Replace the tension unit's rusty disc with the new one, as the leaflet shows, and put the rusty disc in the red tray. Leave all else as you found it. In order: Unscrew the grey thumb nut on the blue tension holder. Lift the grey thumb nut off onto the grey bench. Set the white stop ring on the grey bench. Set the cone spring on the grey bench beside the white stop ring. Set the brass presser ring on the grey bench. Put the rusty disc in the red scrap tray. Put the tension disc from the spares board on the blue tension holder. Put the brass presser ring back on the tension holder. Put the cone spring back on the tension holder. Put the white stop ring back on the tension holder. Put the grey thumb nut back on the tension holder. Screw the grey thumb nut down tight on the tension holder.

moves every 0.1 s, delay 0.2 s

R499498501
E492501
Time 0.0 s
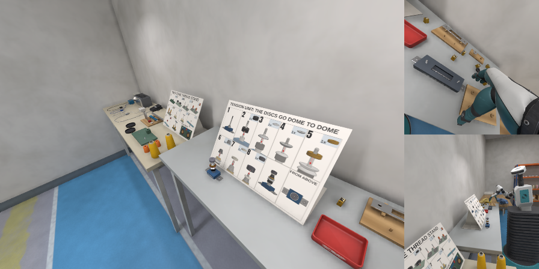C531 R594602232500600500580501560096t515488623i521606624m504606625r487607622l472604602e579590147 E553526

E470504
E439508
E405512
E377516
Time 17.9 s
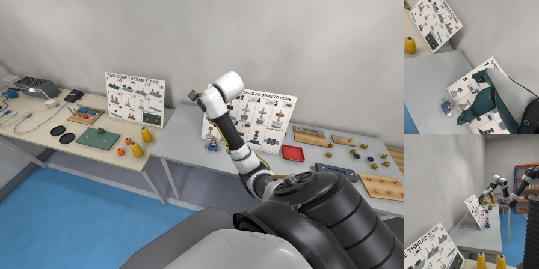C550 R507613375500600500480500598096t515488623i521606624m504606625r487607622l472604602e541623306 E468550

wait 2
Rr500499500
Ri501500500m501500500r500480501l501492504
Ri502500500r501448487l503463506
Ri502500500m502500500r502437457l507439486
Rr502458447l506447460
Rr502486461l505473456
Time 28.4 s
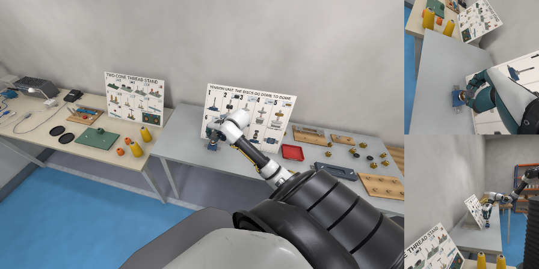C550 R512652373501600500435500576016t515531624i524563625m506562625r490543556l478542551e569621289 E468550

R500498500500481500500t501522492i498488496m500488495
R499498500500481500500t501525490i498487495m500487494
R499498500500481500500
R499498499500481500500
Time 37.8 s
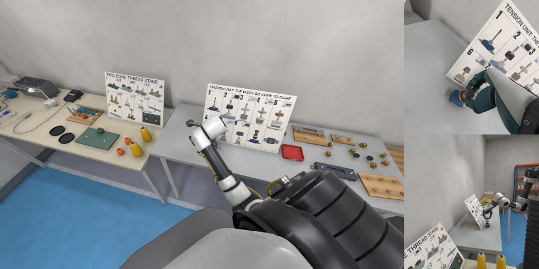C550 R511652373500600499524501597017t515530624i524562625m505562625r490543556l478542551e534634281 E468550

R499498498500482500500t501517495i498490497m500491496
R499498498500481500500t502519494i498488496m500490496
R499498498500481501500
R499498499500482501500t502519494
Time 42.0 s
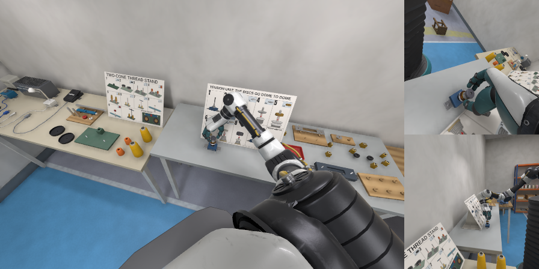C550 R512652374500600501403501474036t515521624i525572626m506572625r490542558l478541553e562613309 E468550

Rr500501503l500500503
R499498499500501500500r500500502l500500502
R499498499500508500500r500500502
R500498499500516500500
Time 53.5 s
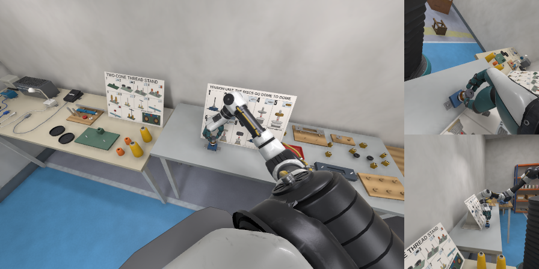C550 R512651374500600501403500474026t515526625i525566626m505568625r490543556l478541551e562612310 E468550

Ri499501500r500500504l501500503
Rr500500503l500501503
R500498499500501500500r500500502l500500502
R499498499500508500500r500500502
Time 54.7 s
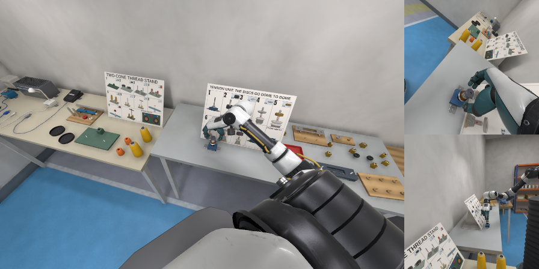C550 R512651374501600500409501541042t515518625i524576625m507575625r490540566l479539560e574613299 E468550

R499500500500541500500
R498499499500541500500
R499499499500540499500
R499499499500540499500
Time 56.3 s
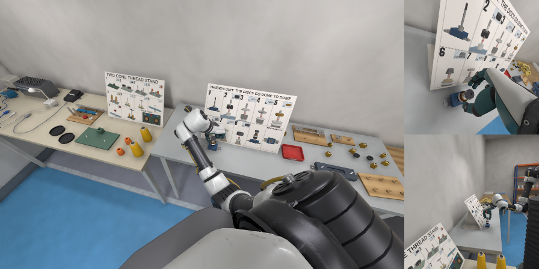C550 R512652373500600500587500549042t515518625i524576625m507575625r490540566l479539560e517631289 E468550

R498498498500505500500
hold
hold
hold
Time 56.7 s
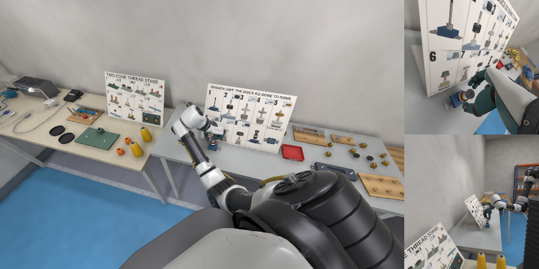C550 R511652373500600500594500534042t515518625i524576625m507575625r490540566l479539560e514628293 E468550

Rt500505500i500495500m500495500
hold
Rt500505500i500495500m500495500
Rt500505500i500495500m500495500
Rt500504500i500495500m500495500
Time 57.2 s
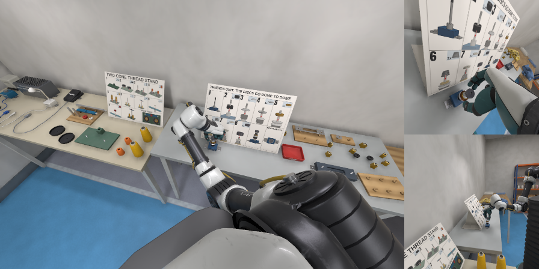C550 R511652373500600500594500534035t515521625i524572625m507572625r490540566l479539560e514628293 E468550

Rt500505500i500495500m500495500
Rt500505500i500495500m500495500
Rt500505500i500495500m500499500
Rt500505500i500494500
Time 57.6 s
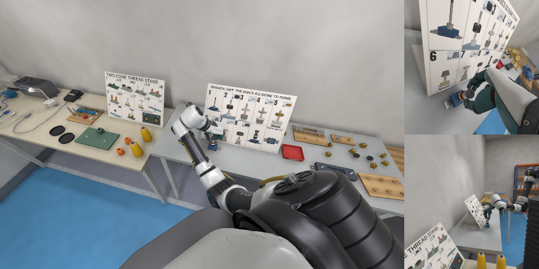C550 R511652373500600500594500534025t515526625i524566625m507566626r490540566l479539560e514628293 E468550

Rt500504499i500498499m500496499l500500499
Rt500512496i499495498m499492497r500500497l501500498
Rt501515495i498493497m499491496l501500497
Rr500500497
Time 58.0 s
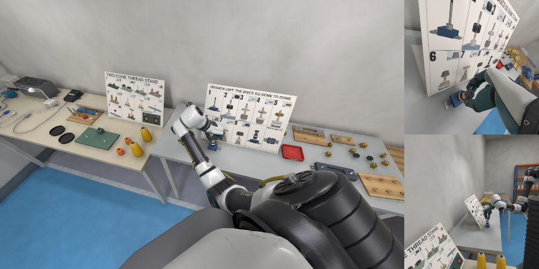C550 R511652373500600500594500534020t516529625i524564626m507565626r490540566l479539560e514628293 E468550

Rt501514496i499491498m500491497r500500497l501500497
Rt501515495r500500497
Rr500500497l501500498
Rt501516495i498491497m500490497r500501497l500500498
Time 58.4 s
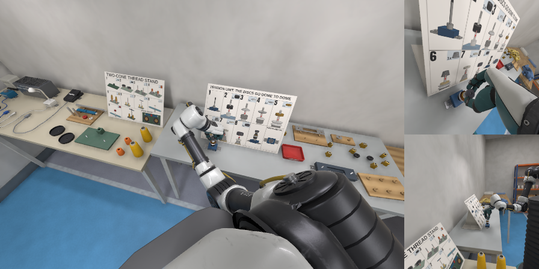C550 R511652373500600500594500534018t516531624i524563626m506564625r490540562l479539556e514628293 E468550

hold
R499498499500497500500r500501497l500501498
R499498498500492500500t501518495i499490497m499490496
R499498498500487500500t501520493i499489496m499489495r500501498
R499498498500484500500t501521493m500488495l500501499
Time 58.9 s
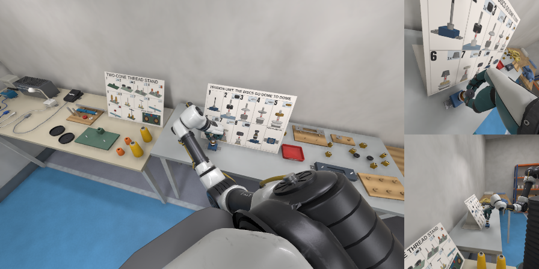C550 R511652373500600500593500537018t516530624i523563626m506564626r490541558l479539553e514628293 E468550

R500498499500482500500r500501499
R500498499500482500500r500501499l500501499
R499498499500481500500
R499498498501481500500
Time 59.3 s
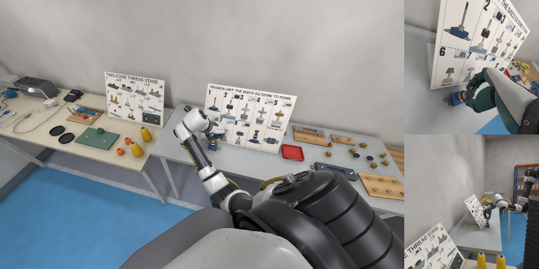C550 R511652373500600499583501556017t516531624i525562625m507564626r490542557l479541552e516630289 E468550

R499498498501481500500
R499498498500482500500
R499498499500482500500
R499498499500482500500
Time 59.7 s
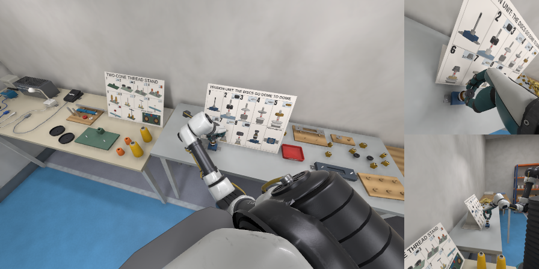C550 R511652373500600500566500575017t516531624i525562625m507564626r490542556l478541551e521632285 E468550

R499498498500482500500
R500498499500482500500
R499498499500481501500
R499498499500481501500
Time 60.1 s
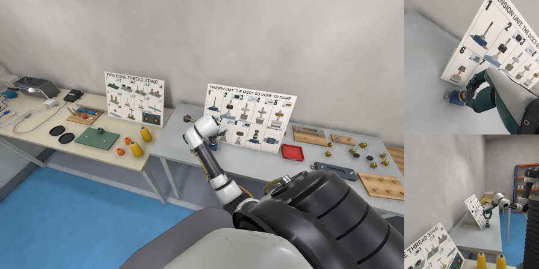C550 R511652373501600499545500589017t515531624i525562625m507564626r490542556l478541551e526633282 E468550

R499498499500481500500
R499498499500482500500
R499498499500482500500
R499498499500482500500
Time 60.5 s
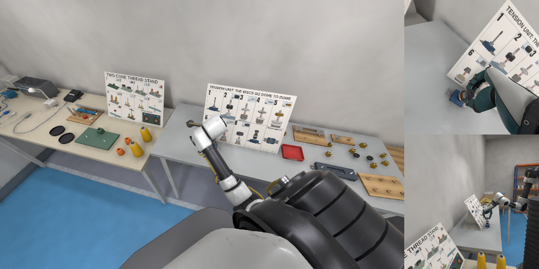C550 R511652373501600499520501598017t515531624i525562625m507564626r490542556l478541551e534634281 E468550

R500498499500482500500
R500498499500482501500
R499498499500482501500
R499498499500482500500
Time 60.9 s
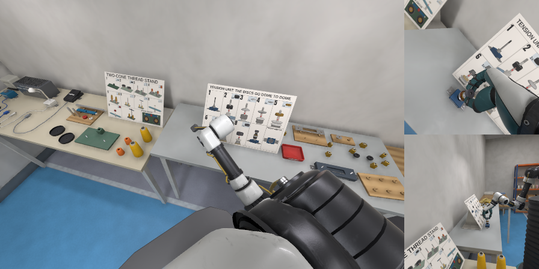C550 R512652373501600499496501600017t515531624i525562625m507564626r490542556l478541551e544633282 E468550

R499498499500481500500
R499498499500481500500t503521493i497489497r499501499l500501500
R500498499500482500500
R500498499500482500500
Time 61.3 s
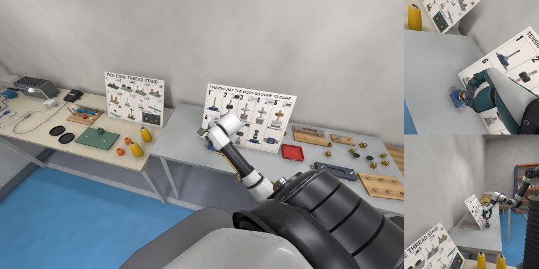C550 R512652373501600499470501595017t515531624i525562625m507564626r490542556l478541551e554629284 E468550

R500498499500482500500
R500499499500482501500
R500499499500482501500
R500499499500482500500
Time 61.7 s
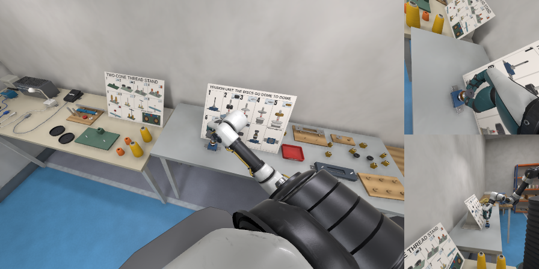C550 R512652373501600500447501585017t517531624i524563626m507564626r489543556l478542551e564624287 E468550

R499499499500481500500
R499498499500481500500t500520493
R500498499500482500500t499517494i499490496m499490496
R500498499500482500500t499515495i499491497m499491496
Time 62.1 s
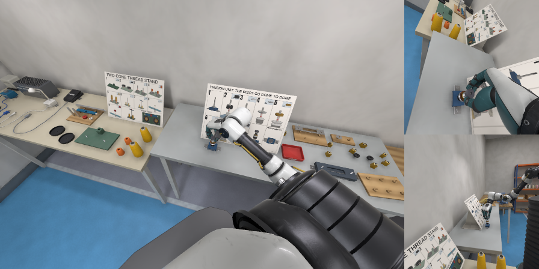C550 R512652373500600500428500569017t517531624i524562626m507563626r489543556l478542551e571619291 E468550

R500498499500482500500t500518494i498490497m499490496
R500499499500481500500t501520493i498490496m500489495
R500499499500481500500t501521493i498489496
R500498500500482500500
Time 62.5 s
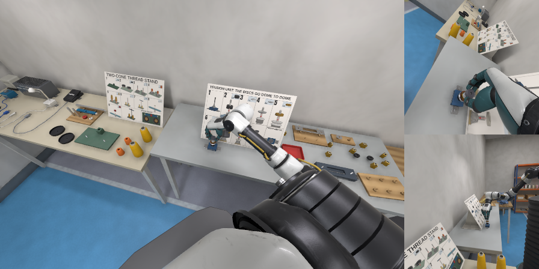C550 R512652373500600500413500549017t516531624i524562626m506563626r489543556l478542551e575614295 E468550

R500498500500482500500
R499498500500482500500
R499498499500482499500
R499498499500482499500
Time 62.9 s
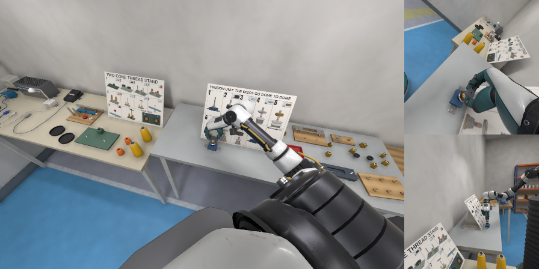C550 R512652373500600501403500525017t516531624i524562625m507564625r489543556l478542551e574612300 E468550

R499498499500481500500
R500498500500481500500
R499498500500482500500
R499498500500483500500
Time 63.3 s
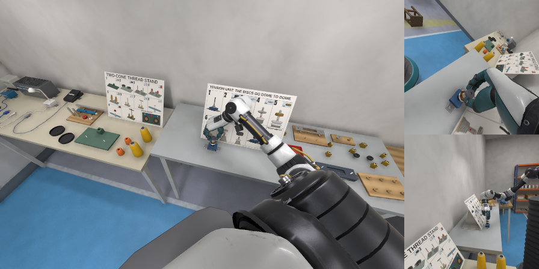C550 R512652373500600501400500500017t516530624i524562625m507564625r489543556l478542551e570612304 E468550

R499498500500485500500
R499498500500489500500
R499498500500494500500
hold
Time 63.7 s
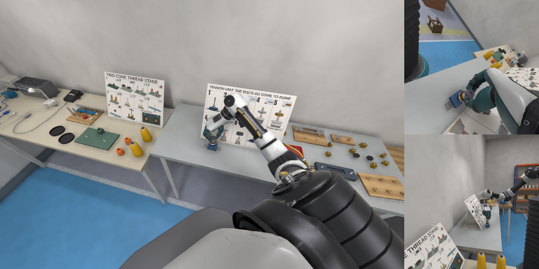C550 R512652374500600501403500477017t516530624i524562625m507563625r489543556l478542551e564612309 E468550

hold
Rt499516495i498492498m499492497
Rt500505499i499497499m500497499
Rt500499500i500501500m500501500
Rt500497500i500503500m500503500
Rt500495500i500505500m500505500
Rt499488500i500512500m500512500r500498504l501498503
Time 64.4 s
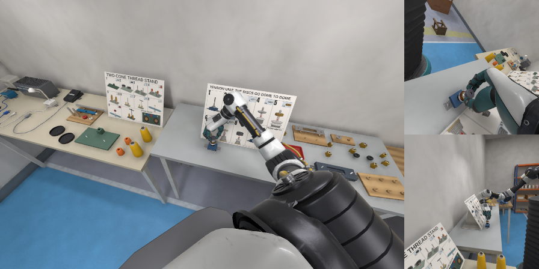C550 R512651374500600501403500474020t517529625i524563625m507564626r489543556l478542551e562613310 E468550

Rt499490500m500509500r500499504l500499503
R500499498t499494500i500506500r500498507l501498505
Rl500499503
Rr500500504
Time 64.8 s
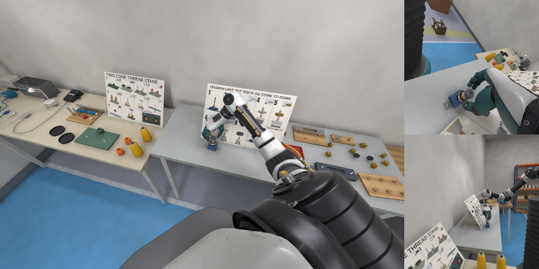C550 R511651374500600501403500474040t516519625i524574626m507575626r490541559l478541553e562612310 E468550

R499498499500501500500r500500502l500500502
R499498499500507499500r500500502
R500498499500516499500
R500499499500527500500r500500502l500500502
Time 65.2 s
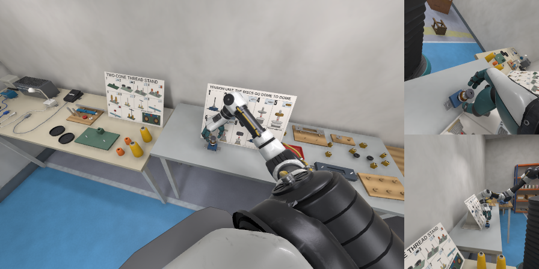C550 R512652374500600501403500475043t515518625i524575625m507575626r490541564l478540557e563612309 E468550

R501499498500535500500
R500499498500539500500
R499498498501540500500l501500501
R498498499501540501500
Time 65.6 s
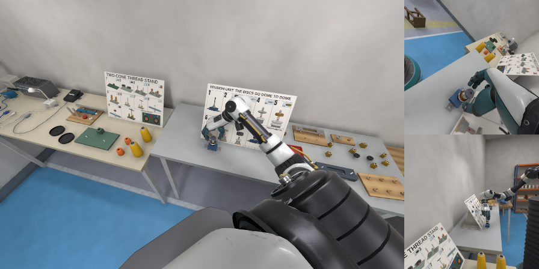C550 R512652374501600500400501507043t515518625i524575625m507575626r490541566l478540559e570612304 E468550

R498499499501541501500
R498499499500540500500
R499499499500540500500
R499499500500541500500
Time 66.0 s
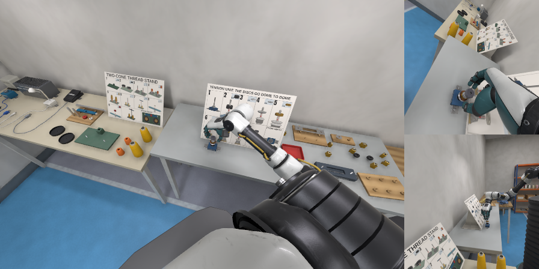C550 R512651374500600500419500559043t515518625i524575625m507575626r490541566l479539560e574615294 E468550

R499500500500541499500
R499500499500541499500
R499500499499541499500
R499500499499541499500
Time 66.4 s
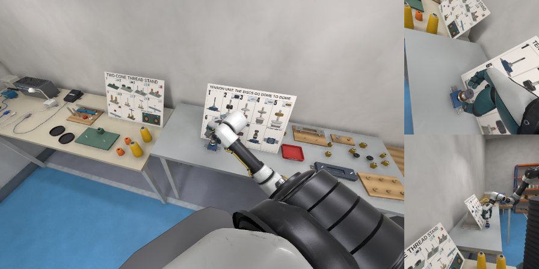C550 R512651373499600500462500592043t515518625i524575625m507575626r490541566l479540560e561627285 E468550

R498499500499540499500
R498499499500540499500
R498499499500541499500
R499500499499540499500
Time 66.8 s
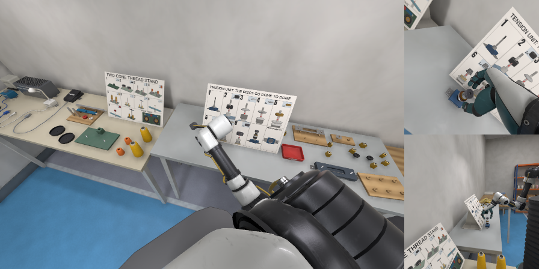C550 R512651373499600500516500599043t515518625i524575625m507575626r490541566l479540560e539633282 E468550

R499500500499540499500
R499499500499540499500
R498499499499539500500
R498498498499533500500
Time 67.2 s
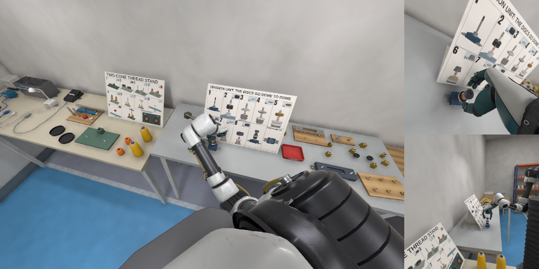C550 R512652373499600500566500575043t515518625i524575625m507575626r490541566l479540560e523633285 E468550

R499498498500524500500
R499498498500513499500
R498498498
hold
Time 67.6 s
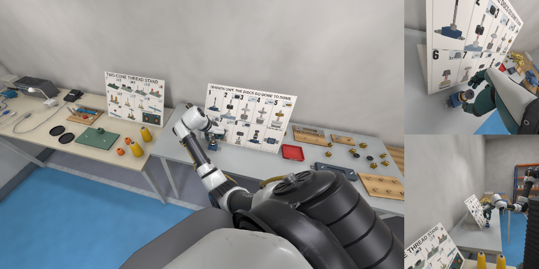C550 R512652373499600500592500538043t515518625i524575625m507575626r490541566l479540560e515629292 E468550

R499498499500500500500
hold
Rt500506500i500495500m500494500
hold
Ri500495500m500494500
